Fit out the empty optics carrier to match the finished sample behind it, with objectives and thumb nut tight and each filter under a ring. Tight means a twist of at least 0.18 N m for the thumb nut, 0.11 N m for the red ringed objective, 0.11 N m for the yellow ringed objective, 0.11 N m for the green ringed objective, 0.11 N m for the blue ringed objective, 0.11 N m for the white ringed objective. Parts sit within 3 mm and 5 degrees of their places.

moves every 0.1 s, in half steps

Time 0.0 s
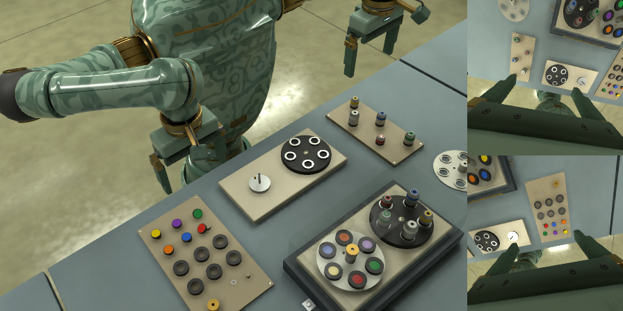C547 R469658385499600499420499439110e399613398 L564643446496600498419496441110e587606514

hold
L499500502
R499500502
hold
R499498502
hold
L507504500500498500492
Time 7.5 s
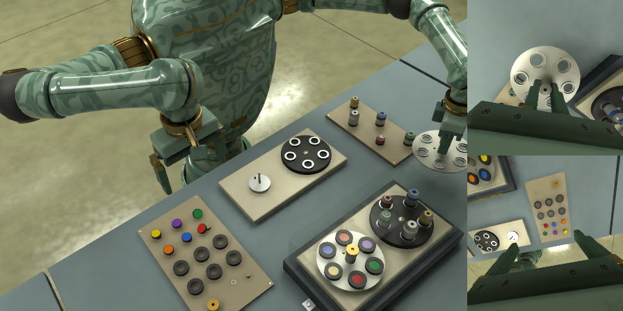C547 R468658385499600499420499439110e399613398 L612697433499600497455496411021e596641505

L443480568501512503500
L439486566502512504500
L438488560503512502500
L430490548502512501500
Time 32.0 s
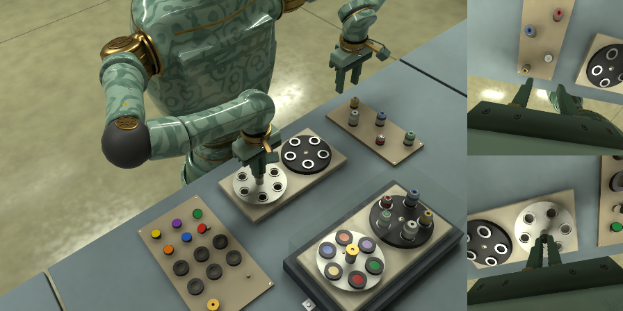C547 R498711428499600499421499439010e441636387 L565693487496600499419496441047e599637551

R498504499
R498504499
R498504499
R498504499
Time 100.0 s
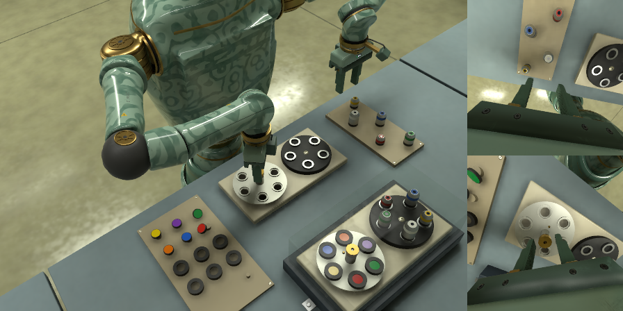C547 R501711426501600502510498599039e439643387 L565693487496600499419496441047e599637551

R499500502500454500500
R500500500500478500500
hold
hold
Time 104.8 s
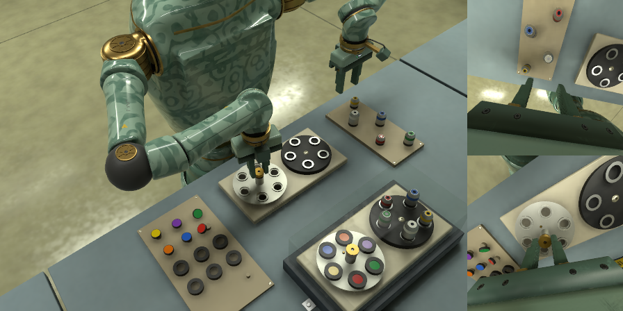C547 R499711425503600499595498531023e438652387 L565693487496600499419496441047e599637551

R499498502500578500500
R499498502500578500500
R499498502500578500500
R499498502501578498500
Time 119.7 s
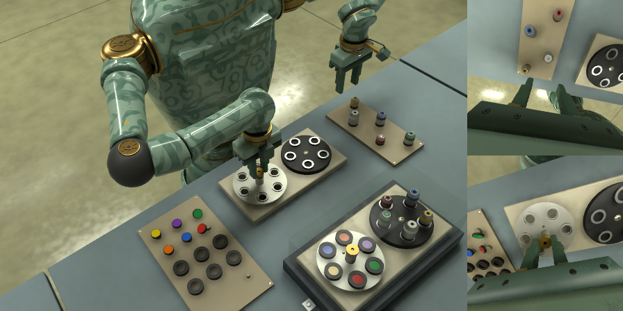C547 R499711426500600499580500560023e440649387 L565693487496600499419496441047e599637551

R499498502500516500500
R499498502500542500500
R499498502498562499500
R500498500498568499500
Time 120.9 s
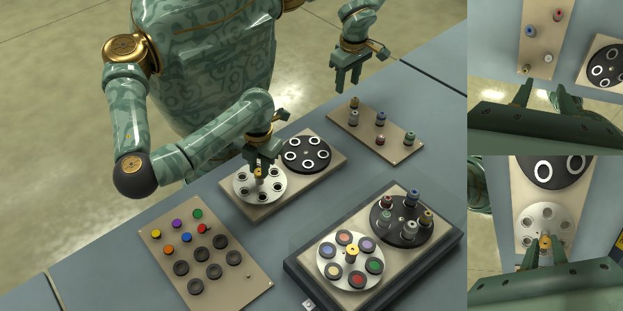C547 R498711426500600498579499439023e439660388 L565693487496600499419496441047e599637551

R500500500500568500500
R500500500498566499500
R500500500498566499500
R500500500501552498500
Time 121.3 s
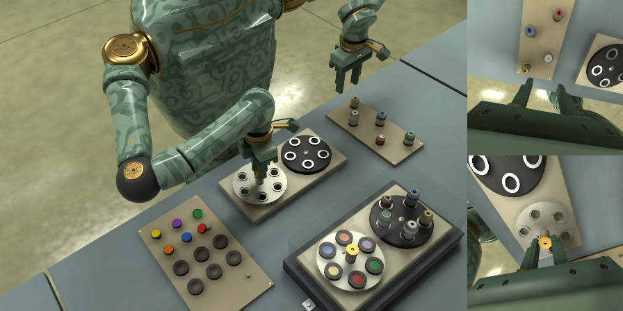C547 R498711427499600498539499408023e439665389 L565693487496600499419496441047e599637551

R500500500501526498500
hold
hold
R500500500500500500514
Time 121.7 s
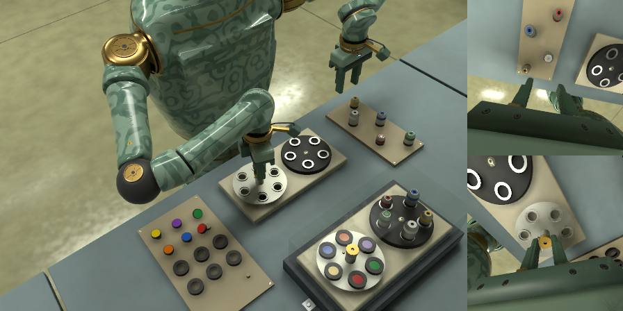C547 R498711427499600499528499404023e439666389 L565693487496600499419496441047e599637551

hold
hold
hold
hold
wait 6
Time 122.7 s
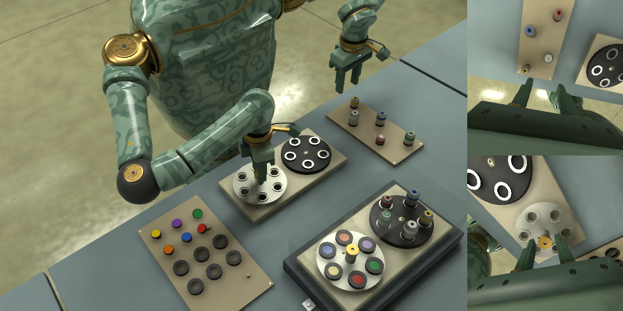C547 R498711427499600499528499404037e439666389 L565693487496600499419496441047e599637551

R499498502500486500500
R499498502500462500500
R497500501500444500500
R498500499500438500500
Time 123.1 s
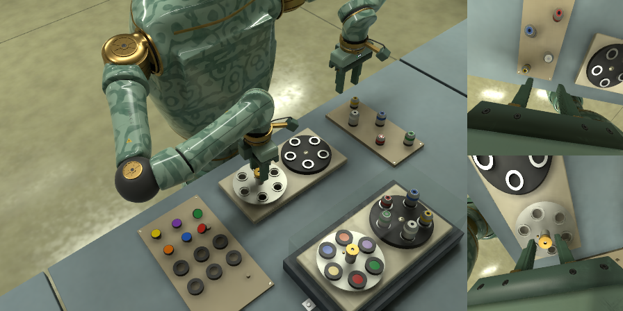C547 R497711426500600499556499417037e439664389 L565693487496600499419496441047e599637551

R500498500500438500500
R500498500502440501500
R499500502502440501500
R499498502500438500500
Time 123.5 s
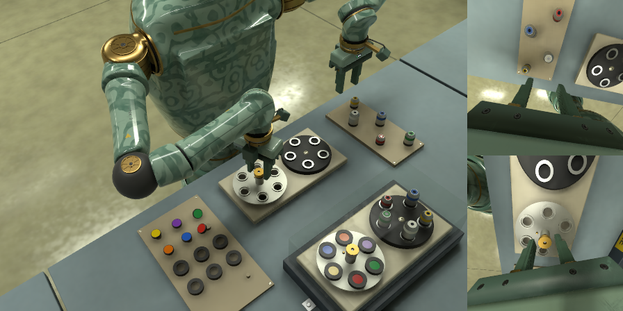C547 R498711426500600499587500451037e439659388 L565693487496600499419496441047e599637551

R499498502500438500500
R500498500500440500500
R498500499500440500500
R498500499500440500500
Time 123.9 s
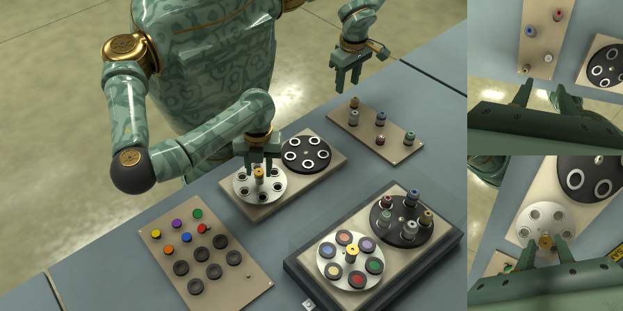C547 R498711425500600499600500495037e439655387 L565693487496600499419496441047e599637551

R500498500500438500500
R499498502502438501500
R499498502502440501500
R499500502500440500500
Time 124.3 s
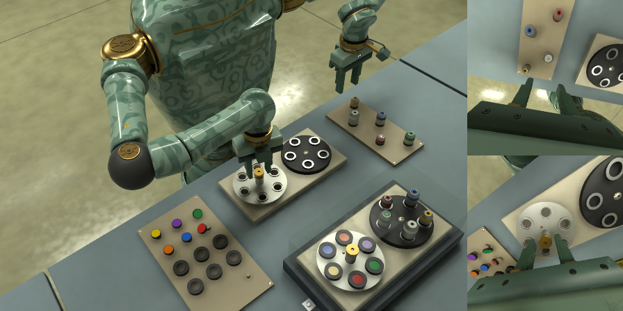C547 R499711425500600500592500540037e440651387 L565693487496600499419496441047e599637551

R500500500500438500500
R500498500500438500500
R500498500500440500500
R499500502500440500500
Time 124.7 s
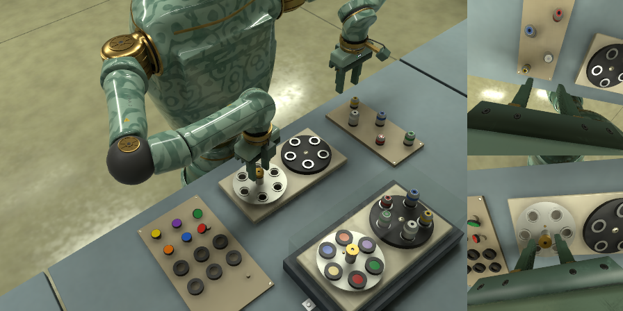C547 R500711426500600499564501577037e440647387 L565693487496600499419496441047e599637551

R499498502500440500500
R500498500502438501500
R500500500502438501500
R500500500500440500500
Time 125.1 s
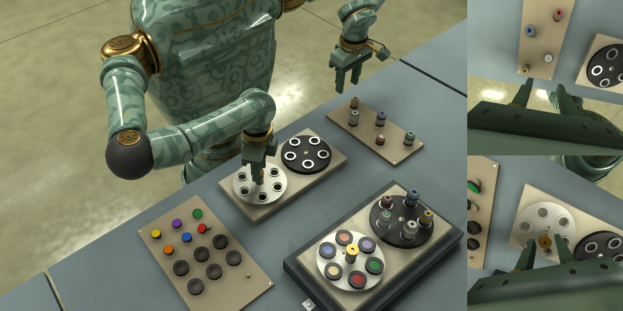C547 R500711426499600500522500598037e441643387 L565693487496600499419496441047e599637551

R498498499500440500500
R498498499500440500500
R500498500500440500500
R500498500500452500500
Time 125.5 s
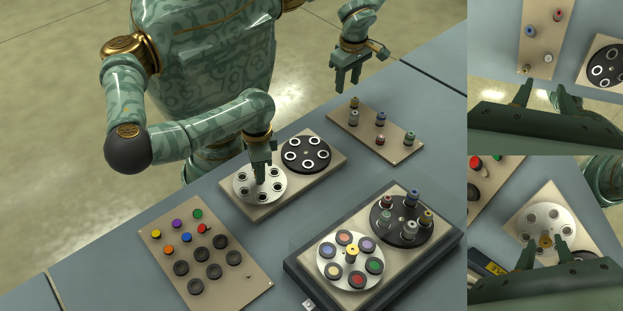C547 R501711427499600499478500597037e441640387 L565693487496600499419496441047e599637551

R499500502
R499500502500496500500
hold
hold
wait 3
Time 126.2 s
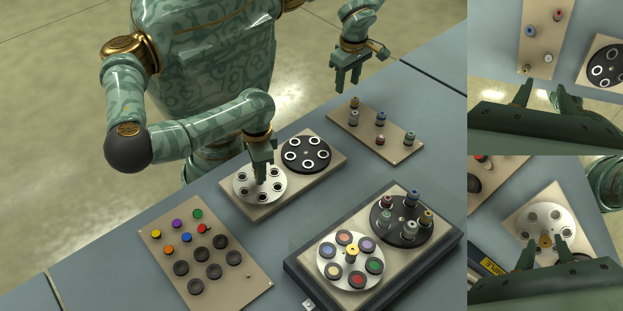C547 R501711427499600499473500596037e441639387 L565693487496600499419496441047e599637551

R497500501500500500496
hold
R499498502500500500496
R500498500
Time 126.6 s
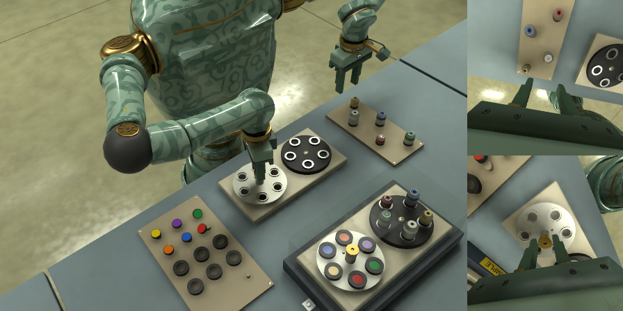C547 R500711427499600500472500596029e441639387 L565693487496600499419496441047e599637551

R500500500500500500496
hold
R500500500500500500496
hold
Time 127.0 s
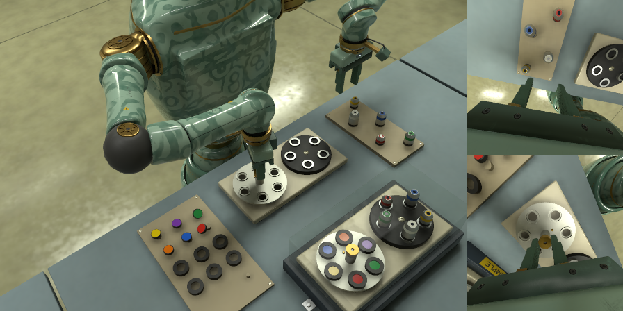C547 R500711427499600500472500596023e441639387 L565693487496600499419496441047e599637551

R500498500500500500496
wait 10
R499498502
hold
hold
hold
hold
hold
hold
hold
hold
hold
R499498502500518500500
R499498502500548500500
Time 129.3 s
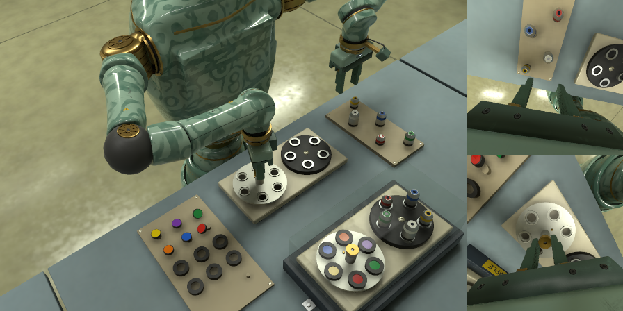C547 R500711427499600500482500598023e441640387 L565693487496600499419496441047e599637551

R499498502500572500500
R499498502498578499500
R500498500498578499500
R500498500498580499500
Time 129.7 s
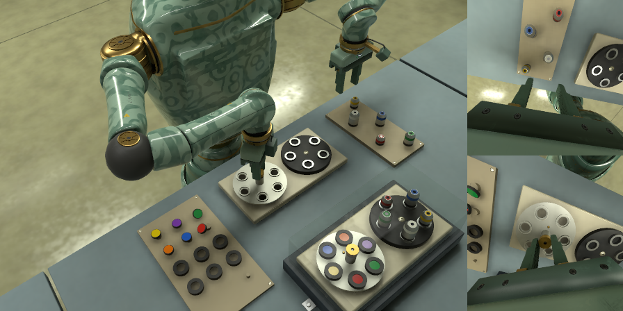C547 R500711426499600500540501592023e441644387 L565693487496600499419496441047e599637551

R500498500498580499500
R500498500498578499500
R500498500498578499500
R500498500498578499500
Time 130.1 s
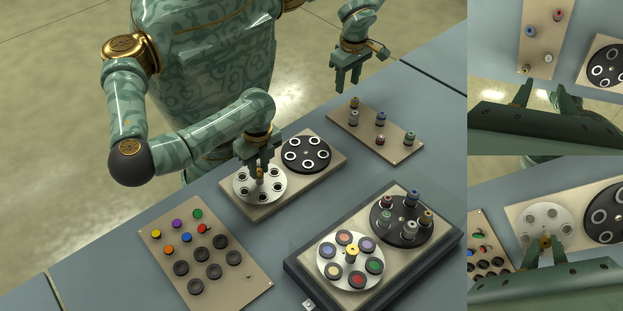C547 R499711425499600499584501554023e440649387 L565693487496600499419496441047e599637551

R500498500498580499500
R500498500498580499500
R500498500499580497500
R500498500501580498500
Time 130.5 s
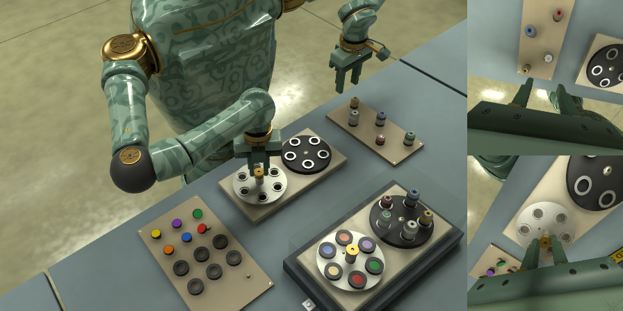C547 R498711425500600499600500496024e440654387 L565693487496600499419496441047e599637551

R500498500500580500500
R500500500500568500500
R499500502500546500506
R500500500498532499500
